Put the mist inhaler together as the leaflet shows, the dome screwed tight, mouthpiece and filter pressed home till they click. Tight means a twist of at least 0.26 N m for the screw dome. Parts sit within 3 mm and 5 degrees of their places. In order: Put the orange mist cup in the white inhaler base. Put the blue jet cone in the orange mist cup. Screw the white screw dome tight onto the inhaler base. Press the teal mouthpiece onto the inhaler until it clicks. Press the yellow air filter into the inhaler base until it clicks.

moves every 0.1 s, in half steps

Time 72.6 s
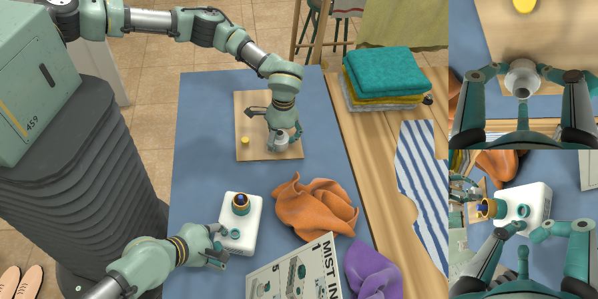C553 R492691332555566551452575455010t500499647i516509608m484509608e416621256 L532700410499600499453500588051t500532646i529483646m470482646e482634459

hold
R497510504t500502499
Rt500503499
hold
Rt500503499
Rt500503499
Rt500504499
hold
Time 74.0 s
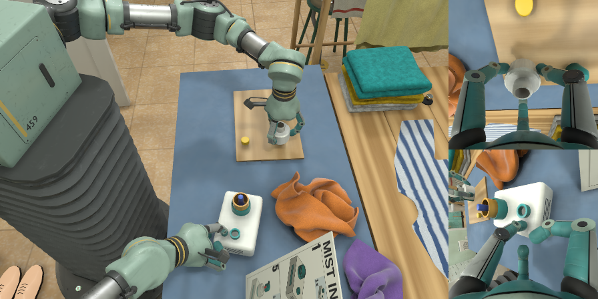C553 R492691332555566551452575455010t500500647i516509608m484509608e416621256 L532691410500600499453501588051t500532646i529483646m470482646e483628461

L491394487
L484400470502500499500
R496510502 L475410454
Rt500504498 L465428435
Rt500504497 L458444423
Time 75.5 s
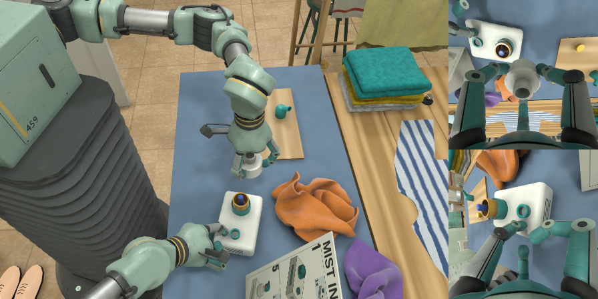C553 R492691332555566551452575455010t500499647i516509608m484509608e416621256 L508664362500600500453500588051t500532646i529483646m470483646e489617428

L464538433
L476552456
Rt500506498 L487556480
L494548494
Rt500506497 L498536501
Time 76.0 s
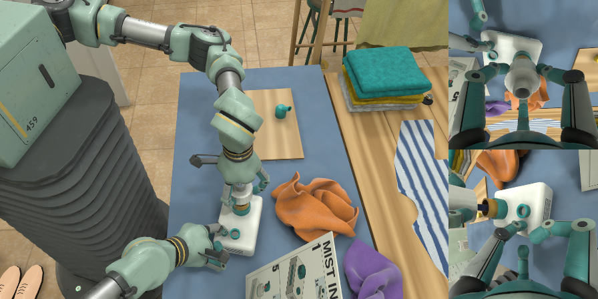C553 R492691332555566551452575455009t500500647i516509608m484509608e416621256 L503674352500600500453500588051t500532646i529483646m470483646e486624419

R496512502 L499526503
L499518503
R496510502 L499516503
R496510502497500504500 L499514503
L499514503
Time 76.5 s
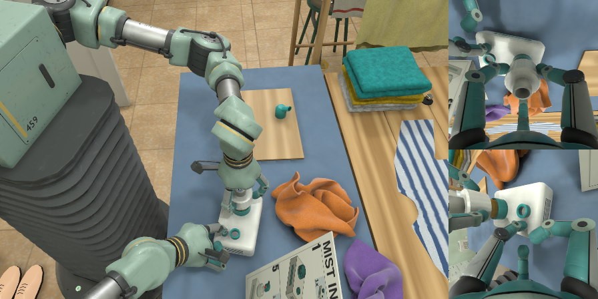C553 R492691332555566551452575455009t500500647i516509608m484509608e416621256 L503679352500600500453500588051t500532646i529483646m470483646e486628420

L499510503
L499510503t500481493i477516489
hold
hold
Rt500506496
hold
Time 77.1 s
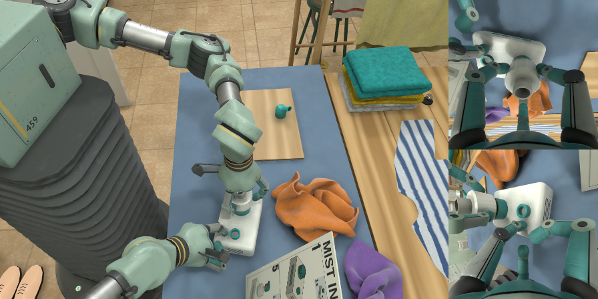C553 R492691332555566551452575455010t500500647i516509608m484509608e416621256 L503681352500600500453500588051t500533646i529483646m470483646e485629420

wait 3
L499498503
hold
hold
Rt500507497
L500500500
L502502499
L502504499
L500504500
hold
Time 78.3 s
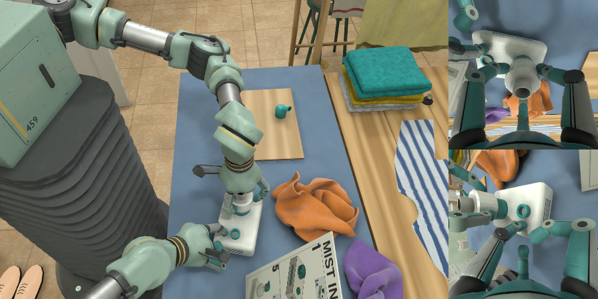C553 R492691332555566551452575455009t500500647i516509608m484509608e416621256 L503682351500600500453500588051t500533646i529483646m470483646e485629419

L499502503
L499502503
Rt500507496 L499502503
L499502503
L499502503
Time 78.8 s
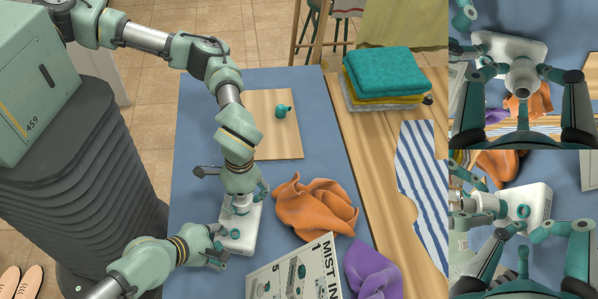C553 R492691332555566551452575455009t500500647i516509608m484509608e416621256 L503683351500600500453500588051t500533646i529483646m470483646e485630419

L499504503
hold
L499502503
L499502503
L499504503
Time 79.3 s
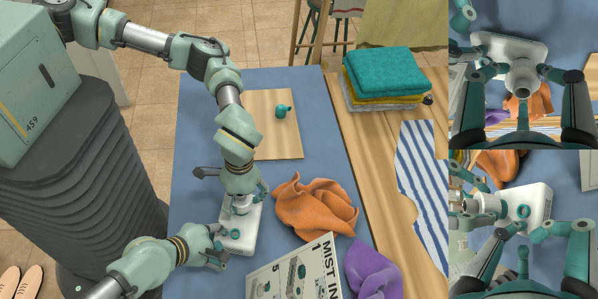C553 R492691332555566551452575455009t500500647i516509608m484509608e416621256 L503684351500600500453500588051t500533646i529483646m470483646e485631419

L501502502
L499498503
hold
hold
Li476514489
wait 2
Rt500507495 L501498502500508500500
L502500504500522500500
L502500504500540500500
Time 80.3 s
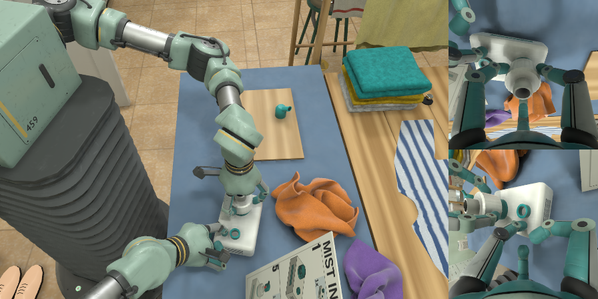C553 R492691332555566551452575455010t500500647i516509608m484509608e417621256 L503684351500600500455500589051t500533646i529483646m470483646e485630419

Rt500507496 L502500504499556498500
L502502504501568497500
L502502504502580499500
R496512500 L502500504500586500500
L502500504500590500500
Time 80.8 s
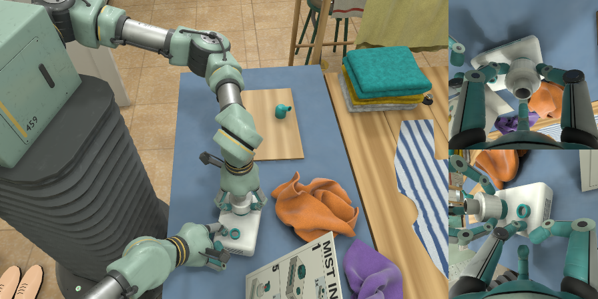C553 R492691333555566551452575455010t500499646i516509608m484509608e417621256 L503684351500600500501500600051t500533646i529483646m470483646e486627420

Rt500508496 L502502504500592500500
L502502504500592500500
L502500504500592500500
R496512502 L502500504500592500500
L504502503500592500500
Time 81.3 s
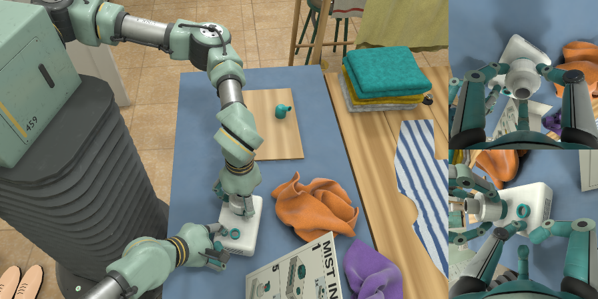C553 R492691332555566551452575455010t500499647i516509608m484509608e416621256 L503684351500600500570500572051t500532646i529483646m470483646e487622420

L503502501500592500500
R496510502t500509496 L501500502499592498500
L501500502499594498500
L501500502500594500500
Rt500508495 L503502501500592500500
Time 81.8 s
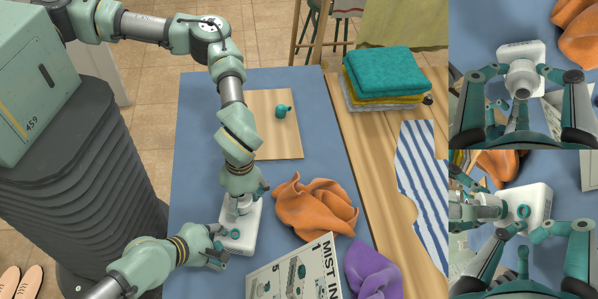C553 R492691333555566551452575455010t500500647i516509608m484509608e417621256 L503684351500600500599500517051t500532646i529482646m470483646e488617419

L503500501500592500500
L501500502500592500500
L501500502500592500500i477517489
L501502502500592500500
L501500502500592500500
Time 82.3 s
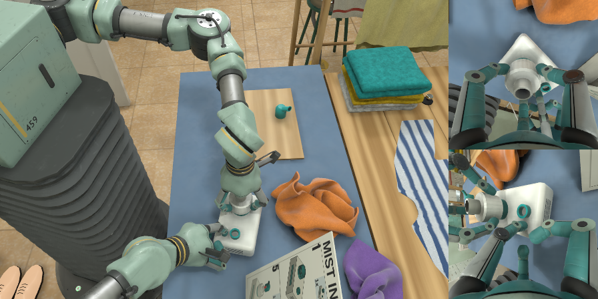C553 R492691333555566551452575455010t500500647i516509608m484509608e417621256 L503684351500600500583500444051t500532646i528482646m469483646e488613419

L500500500499592498500
L500500500499592498500
L500502500500592500500
L501502502500592500500
L501500502500592500500
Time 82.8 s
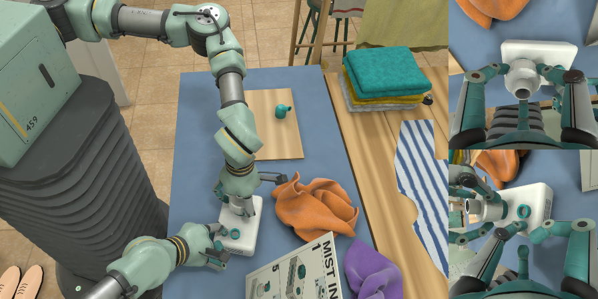C553 R492691333555566551452575455010t500500647i516509608m484509608e417621256 L503685351500600500527500404051t500532646i528483646m469483646e488609418

Rt500507496 L499500503500592500500
L498500501500592500500
L498500501500592500500i479516489m526513489
L498502501500592500500
L499502503500592500500
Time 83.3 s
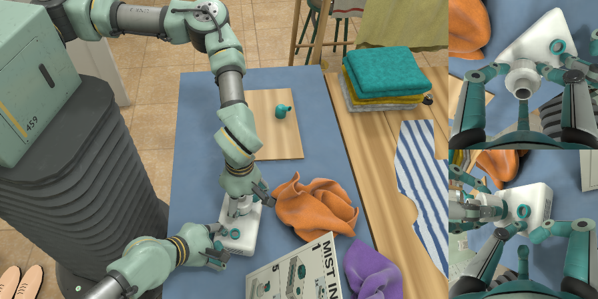C553 R492691333555566551452575455009t500500647i516509608m484509608e417621256 L503685351500600500459500409051t500533646i528483646m470483646e488606417

L499500503500592500500
L499500503500592500500
L499500503500592500500
L499500503500592500500
L499502503500592500500
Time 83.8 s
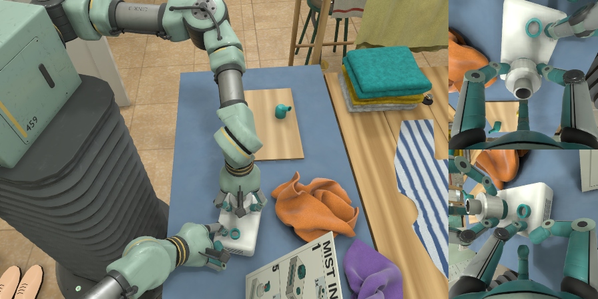C553 R492691333555566551452575455009t500500647i516509608m484509608e417621256 L503685351500600500413500451051t500533646i529484646m470483646e488604416

L499502503502592499500
L499500503500592500500
L499500503500588500500
Rt500507495 L499500503500580500500
L499502503500560500500i477515490m524514490
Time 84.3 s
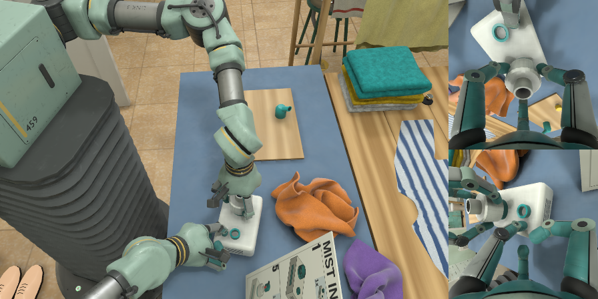C553 R492691333555566551452575455009t500500647i516509608m484509608e417621256 L503685351500600500401500517051t500533646i529484646m470483646e487602416

L499502503500534500500
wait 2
Rt500508496
hold
L499500503t500490497i488508496m512508496
Lt500499500i499500500m501500500
Rt500508496 L499498503500486500500t500501500i501499500m499499500
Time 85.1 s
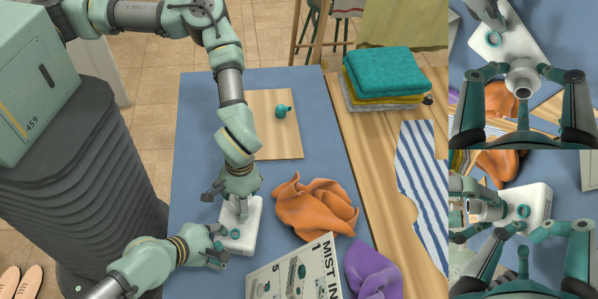C553 R492691333555566551452575455010t500500646i516509608m484509608e417621256 L503685351500600500407500537053t500534646i530484646m470483646e487601415

L499498503500460500500t500502500i502499500m498499500
L498500501499426498500t500503500i503498500m497499500
L498500501499396498500t500507500i505496500m494497500
L498498501500378500500i505496500
L500498500500372500500
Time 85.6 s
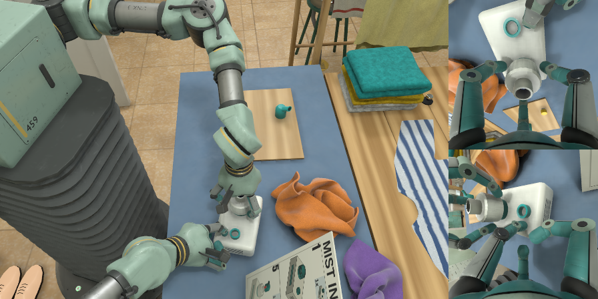C553 R492691333555566551452575455009t500500647i516509608m484509608e416621256 L503685351500600500402500482066t500541647i535480646m464480646e487603416

L500498500500370500500t500502500
L498498501499368498500
L499498503499368498500
L501498502499368498500
L501498502498368501500
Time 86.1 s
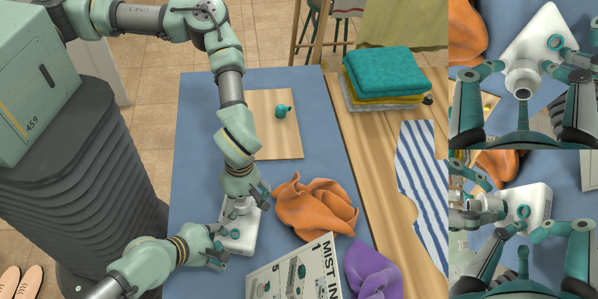C553 R492691333555566551452575455009t500500647i516509608m484509608e416621256 L503685351501600500453501412069t500543646i537479646m463479646e488605416

L501498502498368501500e500526504
L502498504500370500500
L500498504500370500500
L499498503500368500500
L499498503499368498500
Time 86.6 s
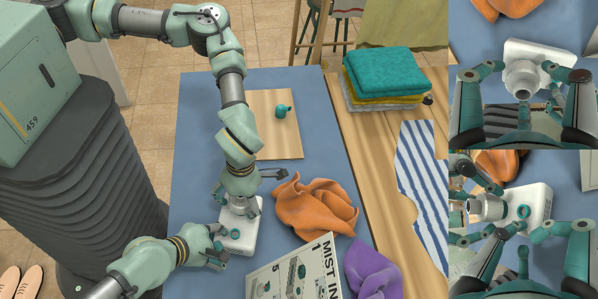C553 R492691333555566551452575455009t500500647i516509608m484509608e416621256 L504685351500600500558500418069t500543646i537479646m463479646e488610418

L499498503499368498500
L499498503500370500500
L499498503500370500500
L499498503500368500500
L497500504500368500500e496536502
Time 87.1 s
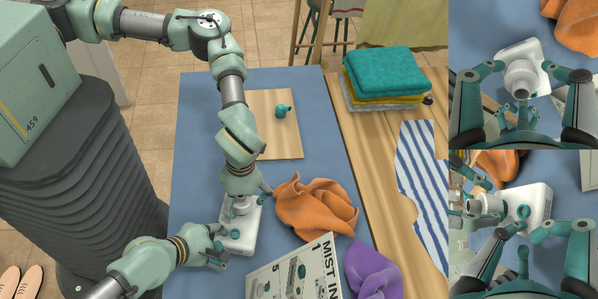C553 R492691333555566551452575455009t500500647i516509608m484509608e416621256 L504685351500600500600500495069t500543646i537479646m463479646e488614419

L497498504499368498500
L497498504499368498500
L497498504499368498500
L496498502498370501500
L496498502498370501500
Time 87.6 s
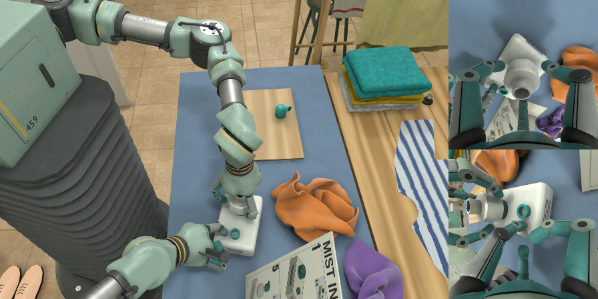C553 R492691333555566551452575455009t500500647i516509608m484509608e416621256 L503685352501600500549500587069t500543646i537479646m463479646e487621420

L498498501500382500500
L499498503500406500500
L498498501500438500500
hold
L498498501500488500500
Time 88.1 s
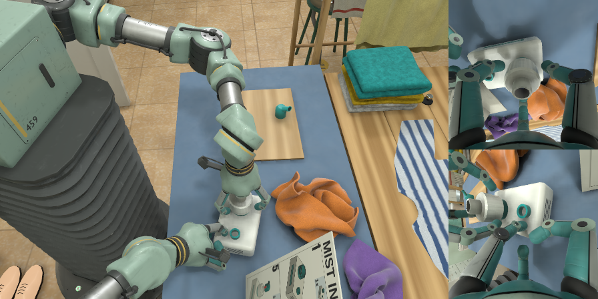C553 R492691333555566551452575455009t500500647i516509608m484509608e416621256 L503685351500600500487500599069t500543646i537479646m463479646e486625420

L499498503
Lt500495500i496502500m504502500
hold
Lt500495500
Lt500495500i496502500m504502500
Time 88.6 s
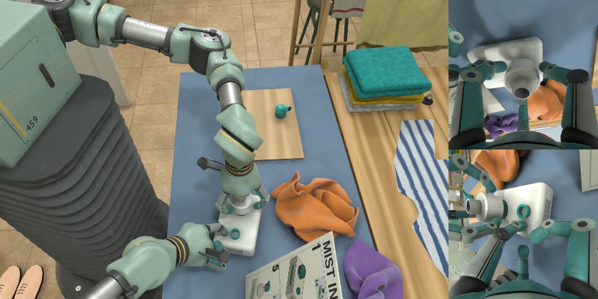C553 R492691333555566551452575455009t500500647i516509608m484509608e416621256 L503685352500600500485500599061t500538647i534480646m466481646e486625420

Lt500495500i496502500m504502500
Lt500495500
Lt500495500i501500500m504502500
Lt500499500i499501500m501500500
Lt500492497i488507497m511506497
Lt500483494i477513492m521512492
Lt500478491i472516487m527516487
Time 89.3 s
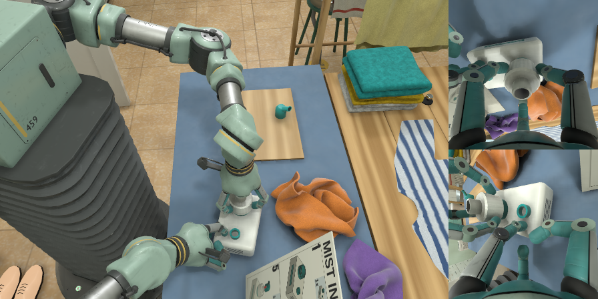C553 R492691333555566551452575455009t500500647i516509608m484509608e416621256 L503685352500600500485500599051t500532646i530483646m471483646e486625420

Lm526515488
hold
Rt500507496 Li473515488
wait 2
L498498501500506500500
L500500500500518500500
L501502502500532500500
L501502502500544500500
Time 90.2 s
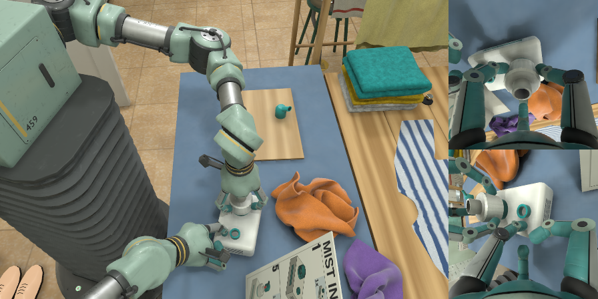C553 R492691333555566551452575455009t500500647i516509608m484509608e416621256 L503685352500600500494500600051t500532646i530482646m471484646e486625420

L501504502500552500500
L501502502500556500500
L501502502500558500500
L501502502500558500500
L499502503500558500500
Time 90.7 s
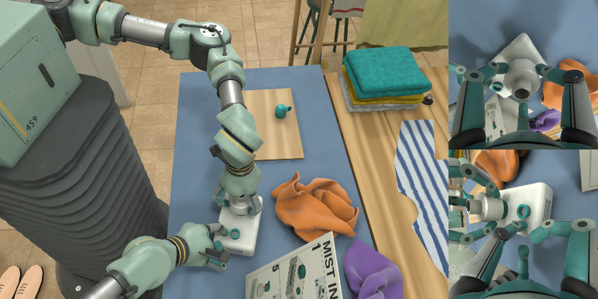C553 R492691333555566551452575455009t500500647i516509608m484509608e417621256 L503685352500600500539500592051t500531646i530482646m471483646e487622420

L499502503500558500500
L499502503500558500500
L501502502500558500500m527513488
L499502503500558500500
L499502503500558500500
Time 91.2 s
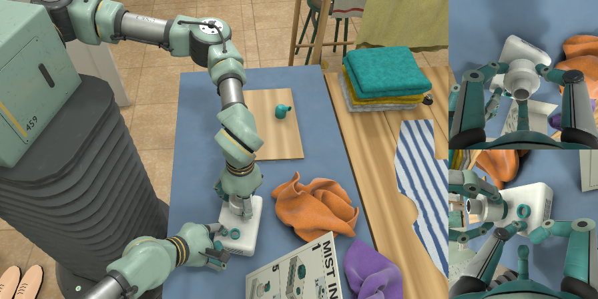C553 R492691333555566551452575455009t500500647i516509608m484509608e416621256 L504685351500600500574500567051t500531646i530482646m471483646e487619420

L499502503500558500500
L499502503502558499500
L499502503502558499500
L499502503500558500500
L499502503500556500500
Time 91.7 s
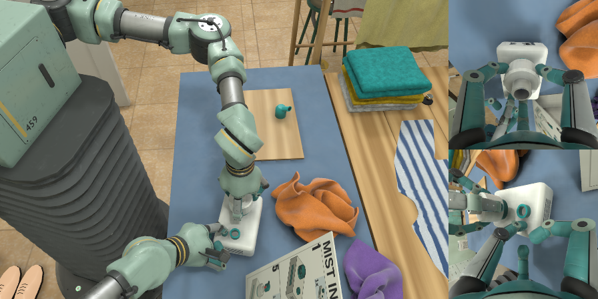C553 R492691332555566551452575455009t500500647i516509608m484509608e416621256 L504686351500600500596500529051t500531646i530482646m471483646e488616419

L499502503500556500500
L499502503502558499500
L499502503500558500500
L499502503500558500500
L499502503500558500500
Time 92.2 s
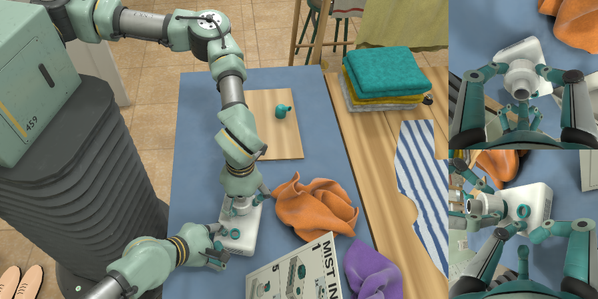C553 R492691332555566551452575455009t500500647i516509608m484509608e416621256 L504686351500600500600500490051t500531646i530482646m471483646e488614419

L500502504502558499500
L500502504502556499500
L500502504500556500500
L500502504500556500500
L500502504500558500500
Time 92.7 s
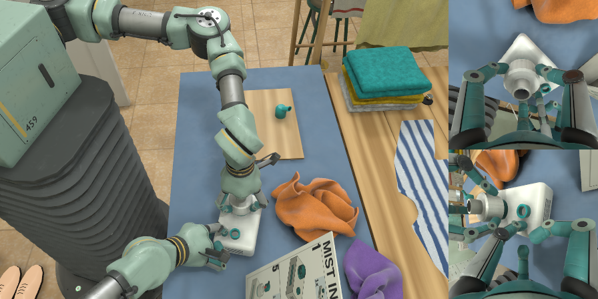C553 R492691332555566551452575455009t500500647i516509608m484509608e417621256 L504686351500600500584500446051t500531646i530482646m471483646e488612418

Rt500508496 L500502504502558499500
L500502504502558499500
L500502504500558500500
L500502504500558500500
L500502504500556500500
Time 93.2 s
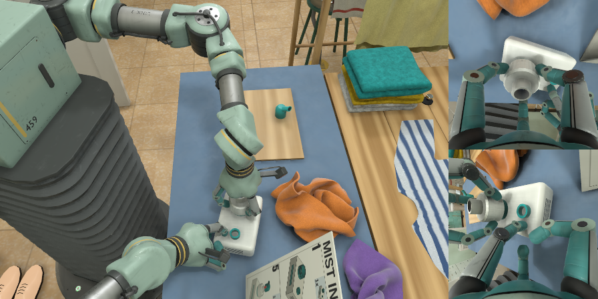C553 R492691332555566551452575455009t500500647i516509608m484509608e417621256 L503686351500600500552500415051t500531646i530482646m471483646e488610417

L500502504500556500500t500481493m528513488
L502502504500558500500
L502502504500558500500
L502502504500558500500
L502502504501556497500
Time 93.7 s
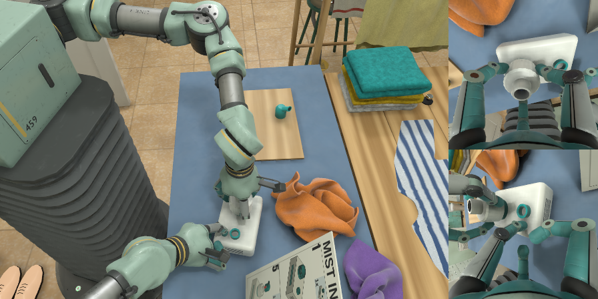C553 R492691332555566551452575455009t500500647i516509608m484509608e417621256 L503686351500600500512500401051t500531646i530482646m471483646e488608417

L502502504501556497500
L502502504500558500500
Rt500508495 L503502505500558500500
L503502505500558500500
L502502504500558500500
